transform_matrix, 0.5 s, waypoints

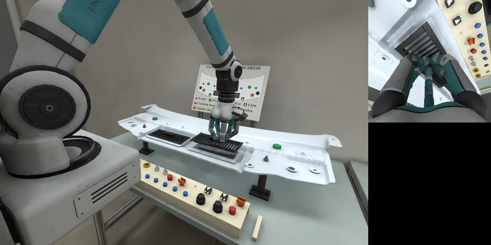R 542 -156 204, 1 0 -100, 1 100 0, 10, tips 0 -9 144, 11 -2 145, 11 10 144, -11 10 144, -10 -3 145. Base. Camera -66 -357 485, 80 50 -33, 53 -85 1
matrix: -1.000 0.006 0.005 0.542 0.006 1.000 -0.003 -0.156 -0.005 -0.003 -1.000 0.204; gripper: 0.010; thumb: 0.000 -0.009 0.144; index: 0.011 -0.002 0.145; middle: 0.011 0.010 0.144; ring: -0.011 0.010 0.144; little: -0.010 -0.003 0.145
base: 0.000 0.000 0.000

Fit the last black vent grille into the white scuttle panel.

matrix: -1.000 0.005 0.007 0.544 0.005 1.000 -0.002 -0.153 -0.007 -0.002 -1.000 0.200; gripper: 0.015; thumb: 0.000 0.012 0.129; index: -0.026 -0.005 0.114; middle: -0.017 0.000 0.126; ring: 0.018 -0.002 0.123; little: 0.025 -0.008 0.116
